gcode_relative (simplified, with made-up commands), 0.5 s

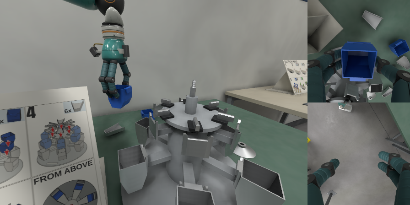R 298 -409 388, -1 0 -100, 97 26 -1, 76, tips 0 -47 145, 12 46 147, -12 46 146. L 439 323 230, 0 1 -100, 97 23 1, 50, tips 0 33 145, 12 -34 147, -12 -34 146. Base. Head 30 21. Camera 188 47 323, 81 47 -36, 50 -87 0

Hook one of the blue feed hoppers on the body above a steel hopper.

T1 G91 G1 X0.0 Y0.0 Z0.0 A0.0 B0.0 C0.0 S76.2
T2 G91 G1 X18.8 Y-76.8 Z8.8 A-0.1 B0.1 C-19.5 S35.6
